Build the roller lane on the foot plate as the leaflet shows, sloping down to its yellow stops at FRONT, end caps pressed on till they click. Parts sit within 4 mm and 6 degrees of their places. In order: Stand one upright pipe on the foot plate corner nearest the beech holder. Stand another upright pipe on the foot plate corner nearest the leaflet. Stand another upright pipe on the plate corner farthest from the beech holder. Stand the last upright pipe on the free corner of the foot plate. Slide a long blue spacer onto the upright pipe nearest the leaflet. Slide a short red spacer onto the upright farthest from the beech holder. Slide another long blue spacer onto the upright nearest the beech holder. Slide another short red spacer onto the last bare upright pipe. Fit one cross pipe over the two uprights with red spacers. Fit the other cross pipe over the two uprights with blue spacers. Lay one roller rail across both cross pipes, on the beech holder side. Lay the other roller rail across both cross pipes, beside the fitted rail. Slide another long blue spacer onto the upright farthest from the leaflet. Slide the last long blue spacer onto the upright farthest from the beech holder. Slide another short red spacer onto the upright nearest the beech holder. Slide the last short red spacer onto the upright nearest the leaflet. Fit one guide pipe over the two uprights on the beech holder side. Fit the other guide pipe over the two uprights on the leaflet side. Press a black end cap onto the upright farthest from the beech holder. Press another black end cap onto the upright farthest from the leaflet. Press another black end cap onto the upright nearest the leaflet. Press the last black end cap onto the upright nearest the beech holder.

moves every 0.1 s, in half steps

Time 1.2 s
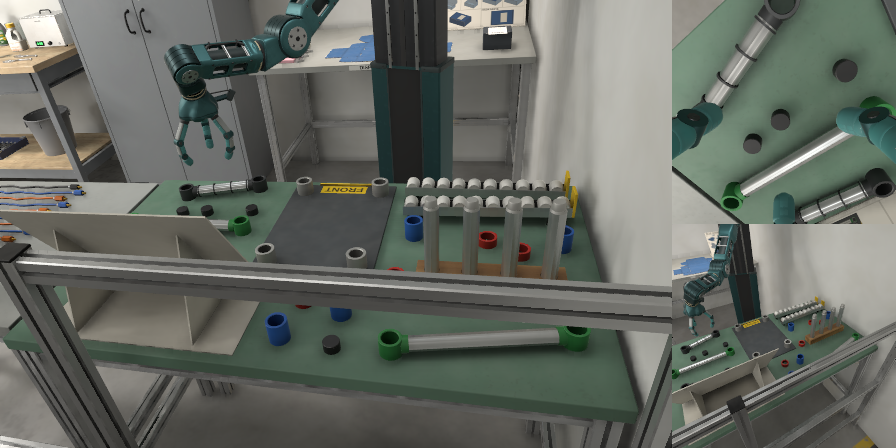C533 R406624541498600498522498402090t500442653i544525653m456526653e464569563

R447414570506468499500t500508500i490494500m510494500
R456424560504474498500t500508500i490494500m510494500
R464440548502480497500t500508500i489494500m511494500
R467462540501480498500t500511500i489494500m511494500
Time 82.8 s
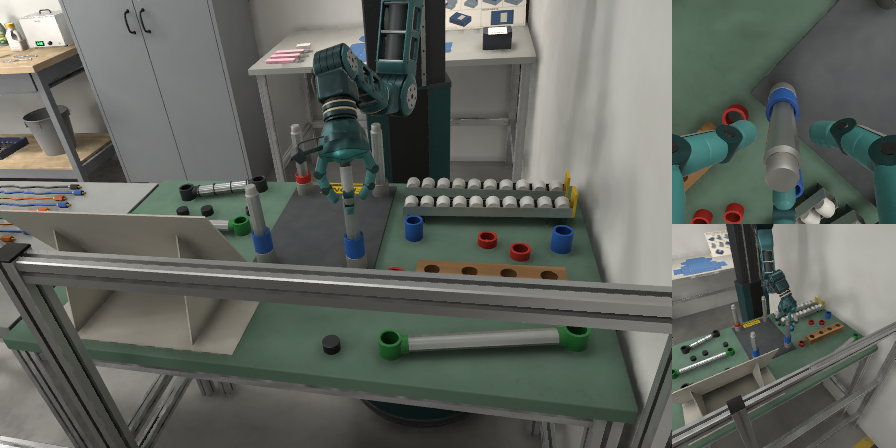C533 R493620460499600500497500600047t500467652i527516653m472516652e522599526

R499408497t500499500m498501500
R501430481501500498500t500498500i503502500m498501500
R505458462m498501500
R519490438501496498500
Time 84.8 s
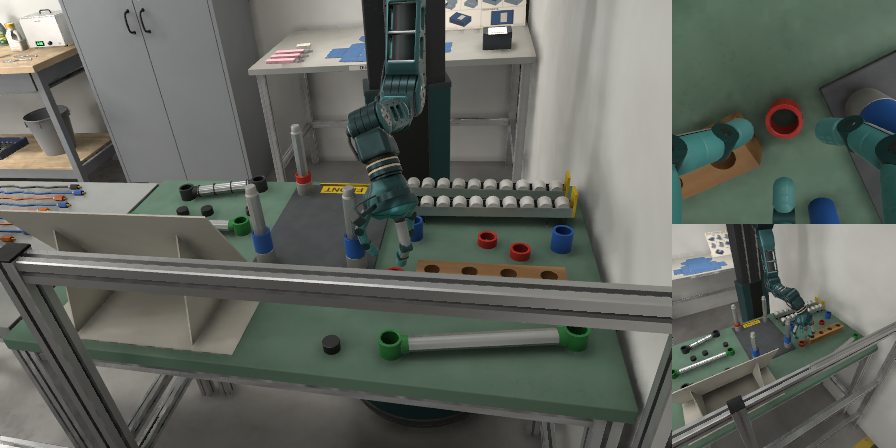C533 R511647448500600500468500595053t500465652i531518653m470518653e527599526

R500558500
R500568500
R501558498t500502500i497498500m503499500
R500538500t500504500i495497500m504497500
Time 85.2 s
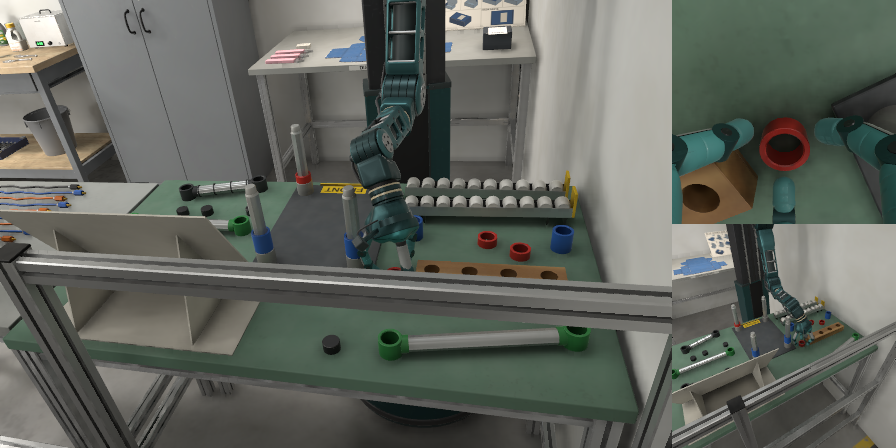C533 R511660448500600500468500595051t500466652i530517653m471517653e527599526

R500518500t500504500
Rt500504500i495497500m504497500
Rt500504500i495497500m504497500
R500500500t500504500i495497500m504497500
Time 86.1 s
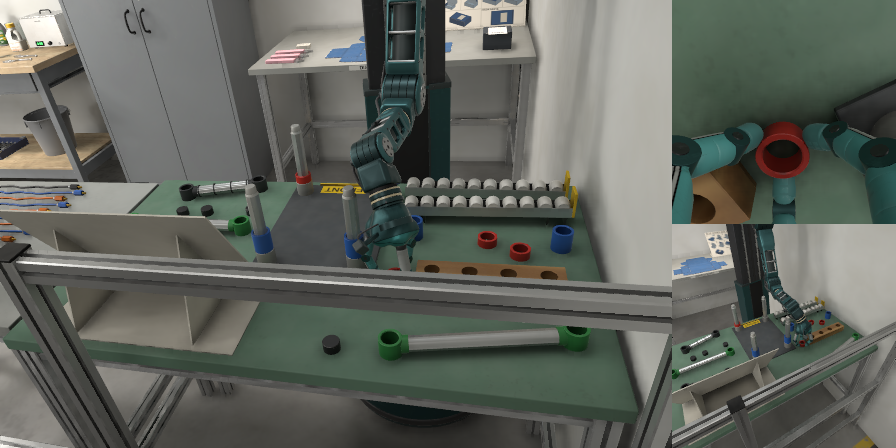C533 R511661448500600500468500595035t500473653i521512653m478513653e527599527

Rt500513494i483490490m517490491
Ri484491491m516491492
hold
Ri484491492
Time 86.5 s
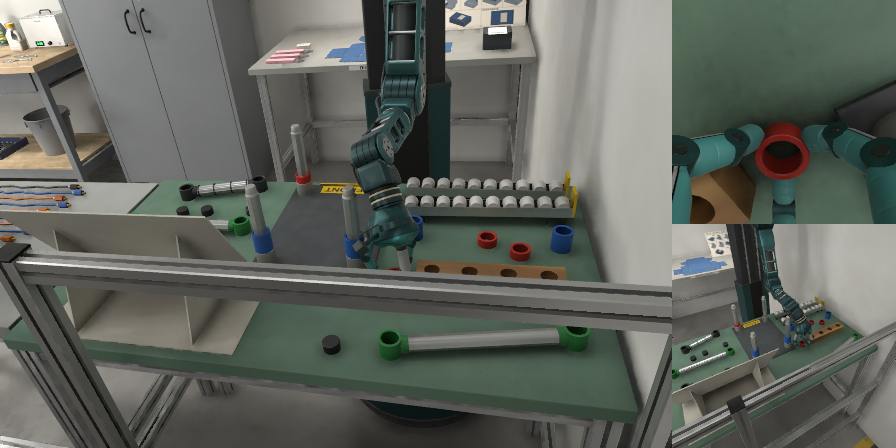C533 R511661448500600500468500595033t500474652i521512652m478513652e527599527

R500494500
R500474500499500502500
R504448501499498502500
R527426507500492500500
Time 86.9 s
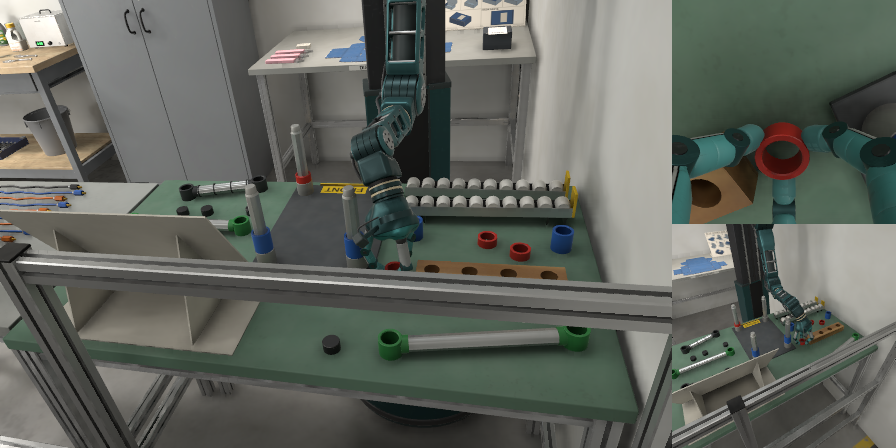C533 R511658448500600499468500595033t500474652i521512652m478513652e528600527

R551416514502486501500
R577420522502478501500
R594430526501474498500
R603438530501470498500
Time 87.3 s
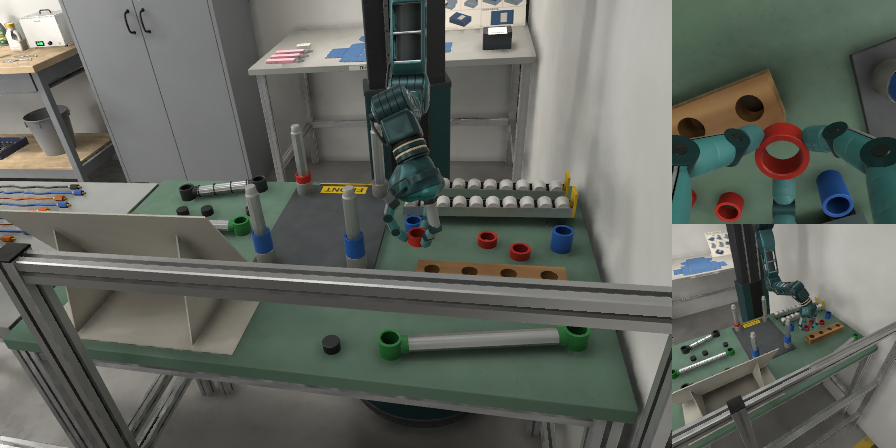C533 R526639452499600499455501589033t500474652i521512652m478513652e531601530

R605442534501468498500
R606446537503468499500
R606446537503470499500
R606444537501470498500
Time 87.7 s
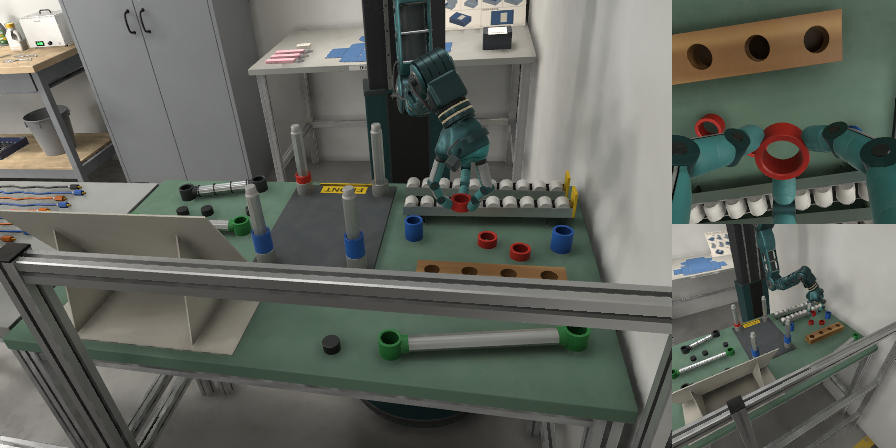C533 R545629458499600499438500578033t500474652i521512652m478513652e536601531

R605442538501468498500
R605440538501466498500
R603440537501466498500
R595444534501468498500
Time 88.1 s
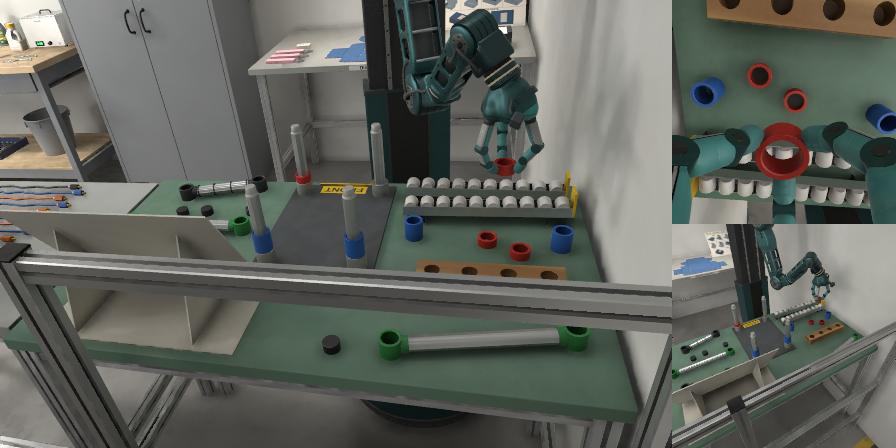C533 R567616467499600499421500562033t500474652i521512652m478513652e542600527

R588450532503470499500
R569462526503476499500
R550474520501482498500
R525486510501490498500
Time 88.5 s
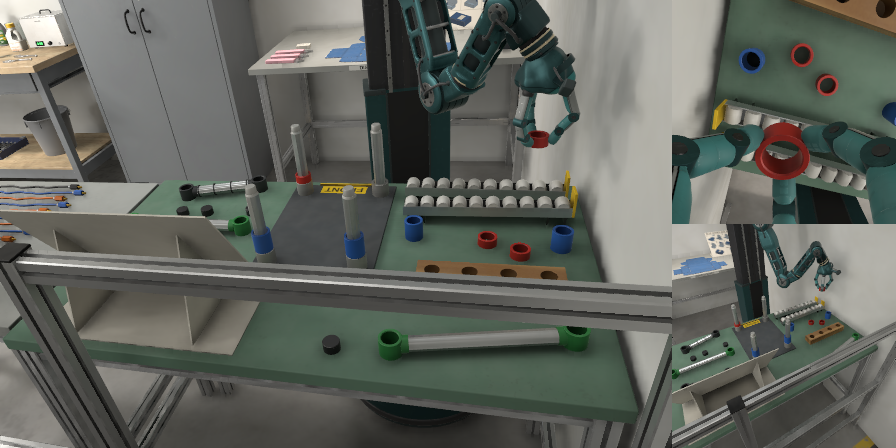C533 R585607473499600499410499544033t500474652i521512652m478513652e549597522

hold
R500500500501500498500
hold
B499500499
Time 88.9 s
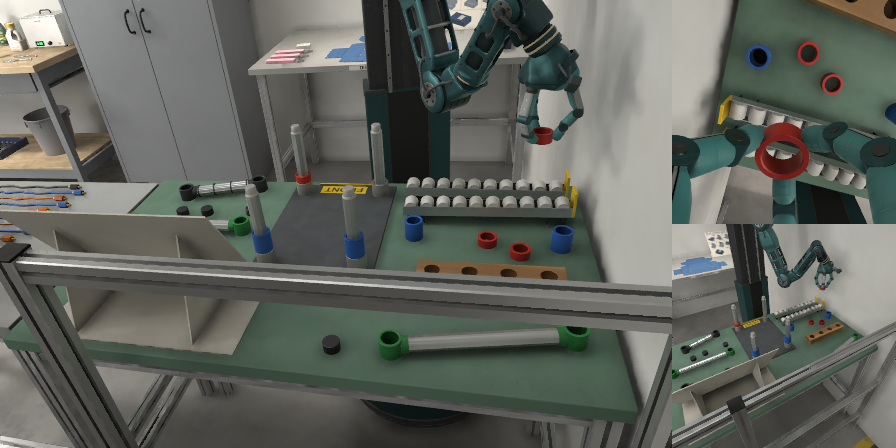C533 R586606474500600500410500543033t500474652i521512652m478513652e550597521

B494500493
B484500482
B471501469
R497496508 B460501459
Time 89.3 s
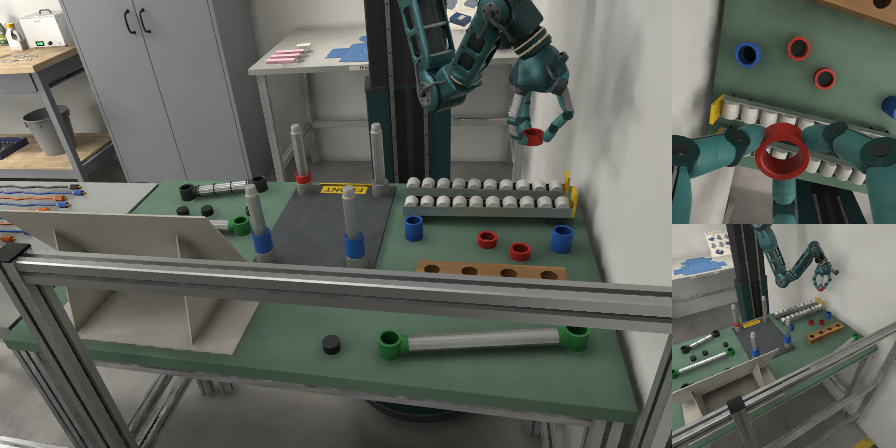C533 R580607476500600500412500548033t500474652i521512652m478513652e547597527

B451502450
B444502441
R501498503 B437503432
B434504427
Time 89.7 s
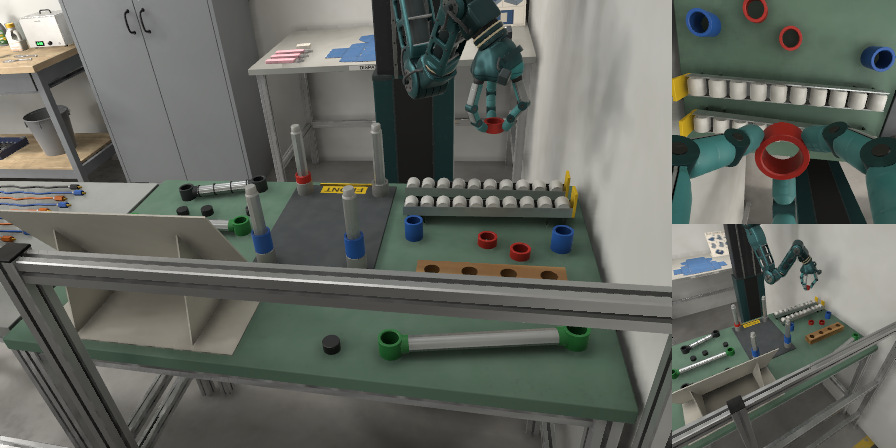C533 R566606494500600500422500562033t500474652i521512652m478513652e542597549

B434504424
B436504426
B439504430
B444503437
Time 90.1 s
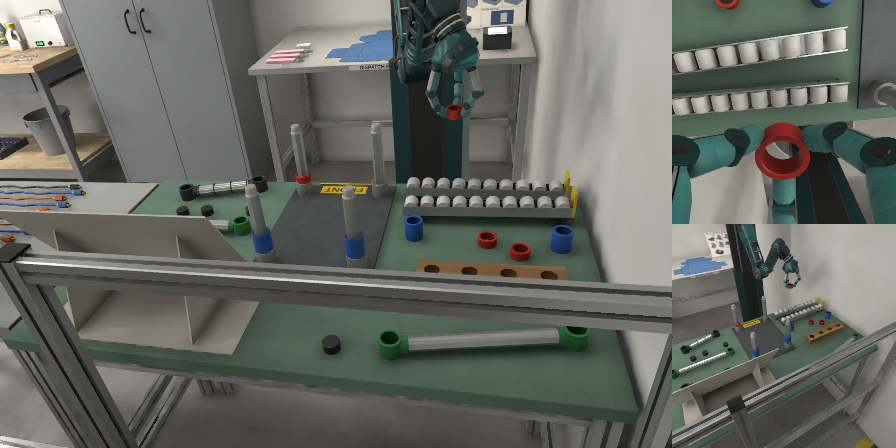C533 R552606517500600500437500578033t500474652i521512652m478513652e541597575

B452502447
B462502457
B473501468
R497504493i485491493m516490492 B485501483
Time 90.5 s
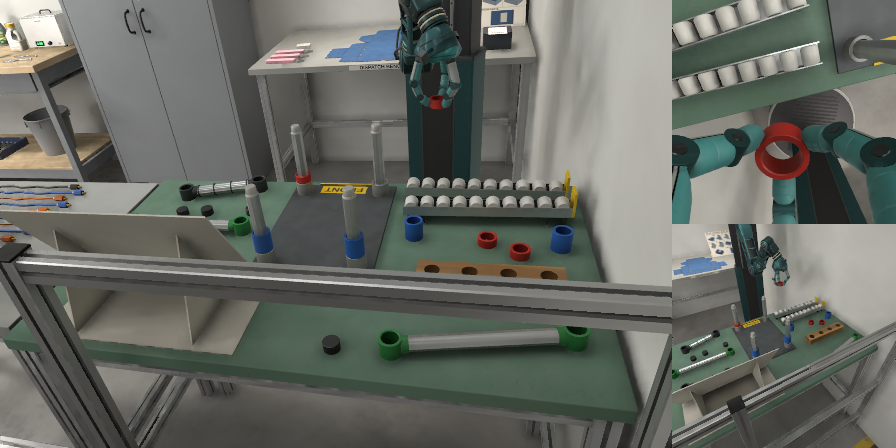C533 R547605533499600499448500586033t500474652i521512652m478513652e543597592

B498501491
R500502493 B511500484
R497502493 B523500465
B534499446
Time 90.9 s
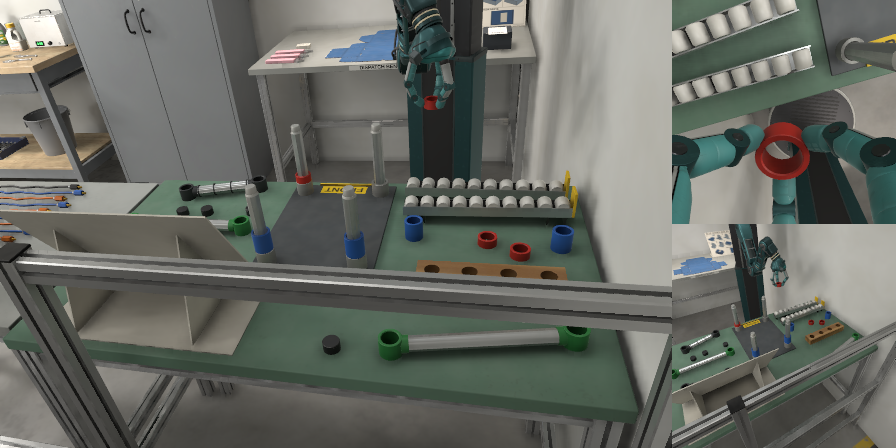C533 R544606532499600499451500587033t500474652i521512652m478513652e539597590

R491502496 B542498433
B547497426
B548497426
B545497432
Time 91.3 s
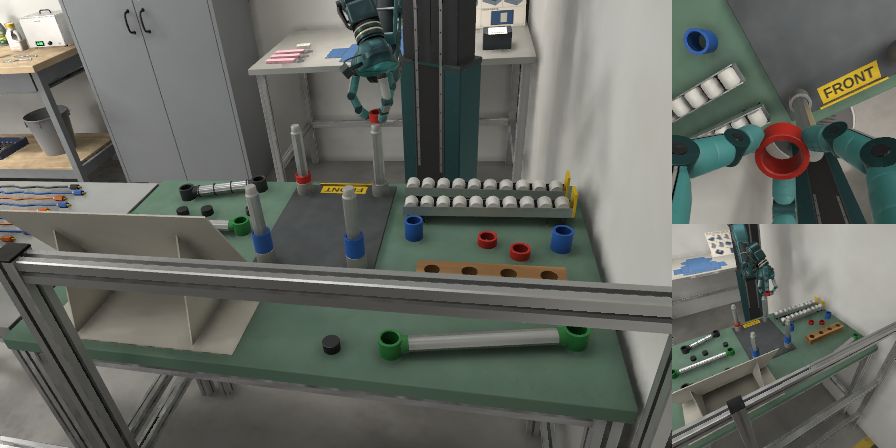C533 R507606521500600500470500595033t500474652i521512652m478513652e518597580

B538497442
B527498457
B515499476
hold
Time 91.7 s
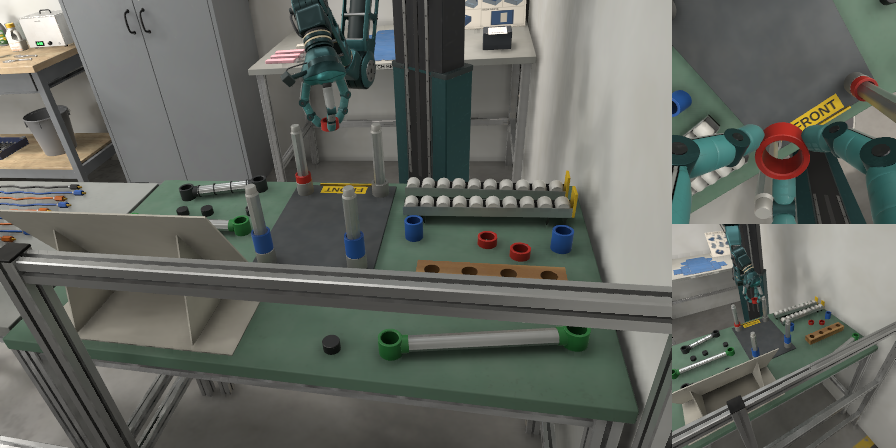C533 R485606519500600500482500598033t500474652i521512652m478513652e503597576

R510498502
hold
hold
hold
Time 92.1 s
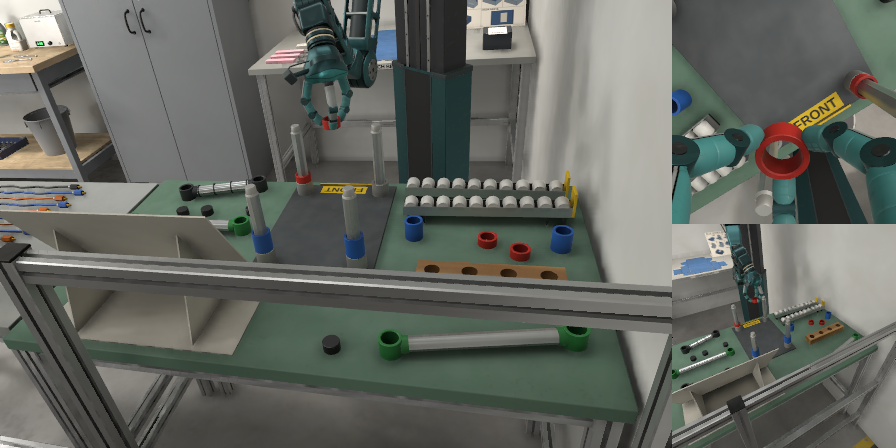C533 R486606519499600500482500598033t500474652i521512652m478513652e503597576

hold
hold
hold
hold
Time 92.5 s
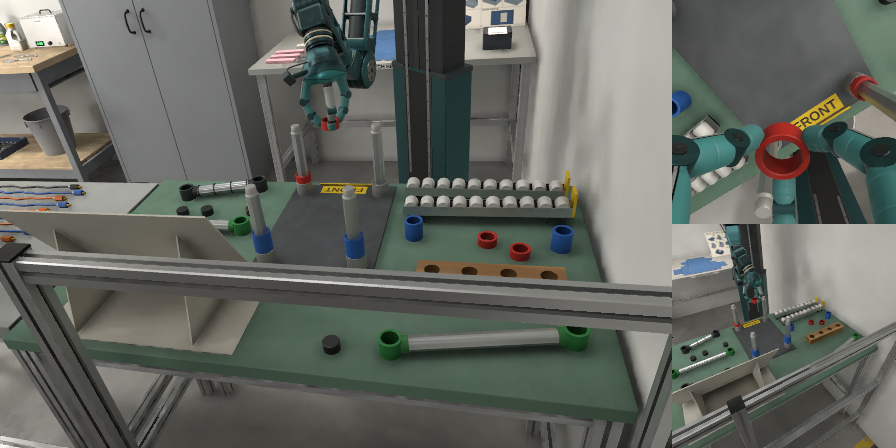C533 R485606519500600500482500598033t500474652i521512652m478513652e503597576

hold
R518504510500496500500
R540508520500490500500
R565508533500484500500
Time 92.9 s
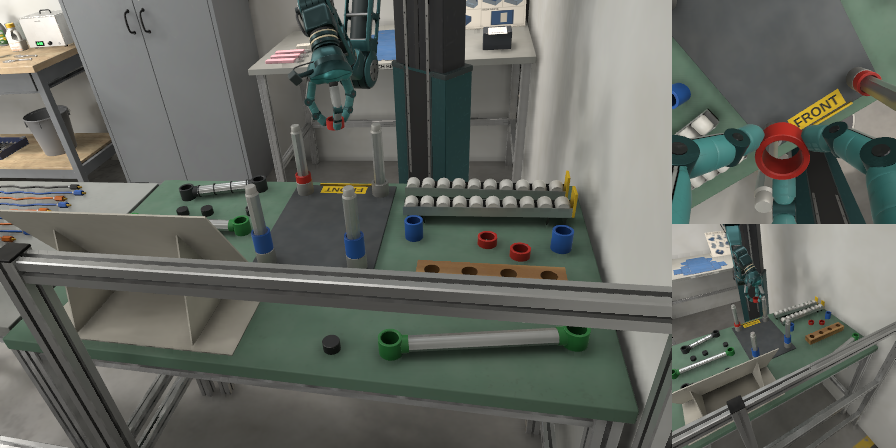C533 R489607521499600500479500598033t500474652i521512652m478513652e505598578

R580504543500480500500
R583506545501480498500
R574512541501480498500
R554516530501484498500
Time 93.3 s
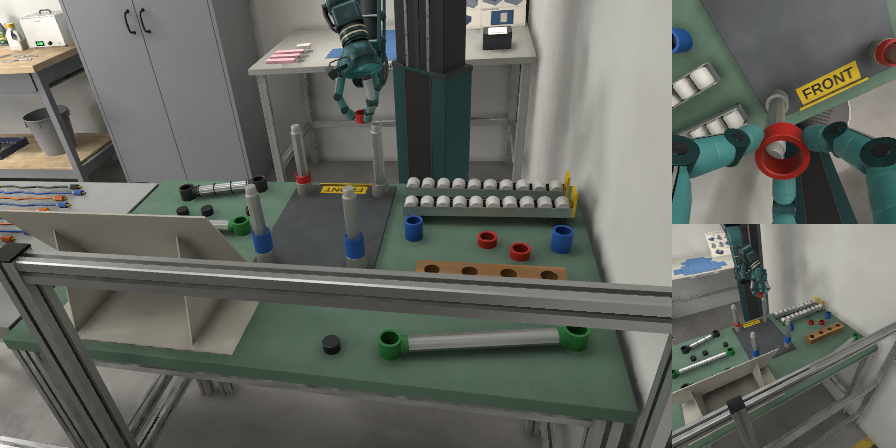C533 R506608530499600500465500594033t500474652i521512652m478513652e512601587

R536516518501488498500
R519512508
hold
R500500500m515490492
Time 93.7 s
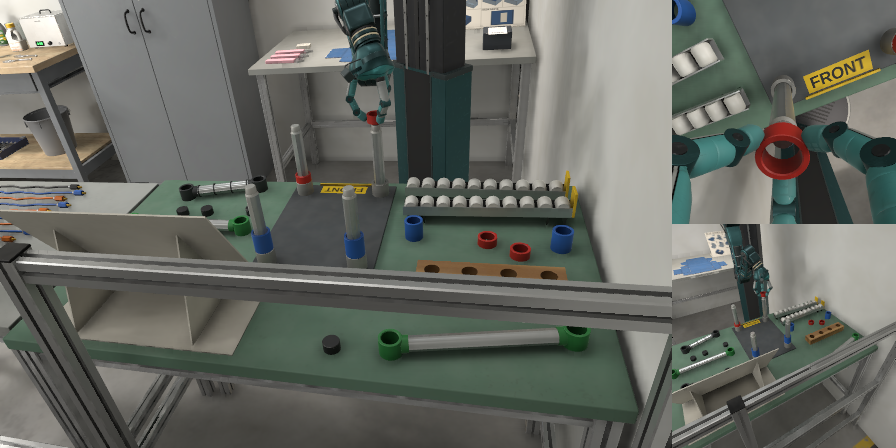C533 R511611533500600500460499592033t500474652i521512652m478513652e515602592

Ri485491493m515490492
R500500500i485491493m515490492
R497510501498500499500i485491493m515490492
R497522501i485491493m515490492
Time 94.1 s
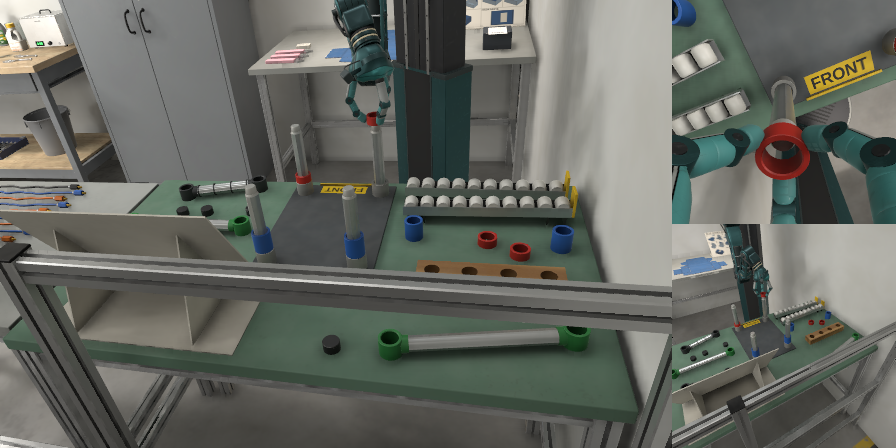C533 R511612532500600500460500592033t500474652i521512652m478512652e515602592

R499528502i485491493m515490492
R502530501i485491493m515490492
R500534500i485490493m515490493
R500542500i485490493m515490493
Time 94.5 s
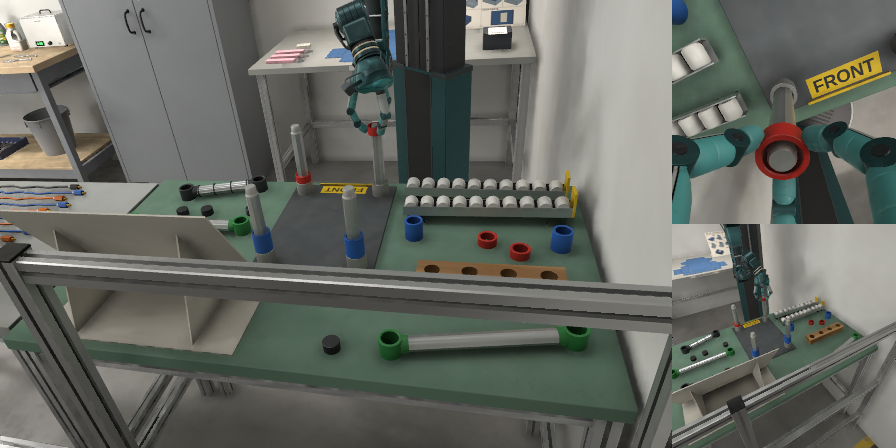C533 R511619532500600500460500592033t500474652i521512652m478512652e516603598

R500550500i485490493m515490493
R500556500i485490493m515490493
R499558502i485490493m515490492
R500556500i485490493m515490492
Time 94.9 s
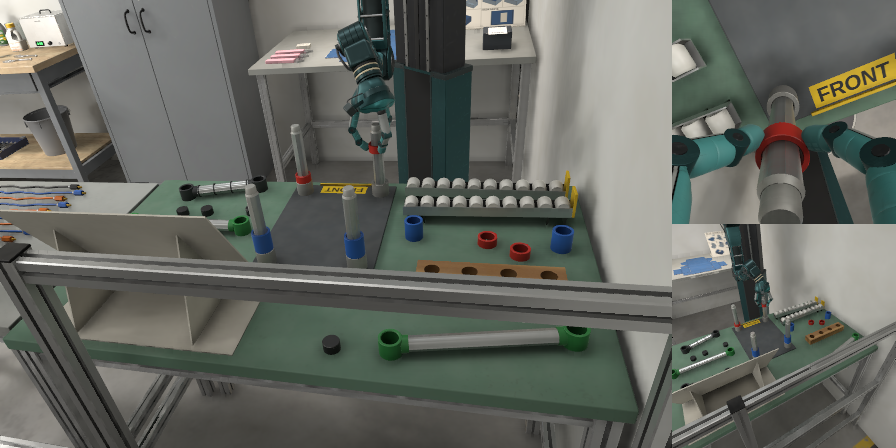C533 R510631533501600500460500592033t500474652i521512652m478513652e518603605

R500552500i485490493m515490493
R500546500i485490493m515490493
R500528500i485490493m515490493
Ri485490493m515490493
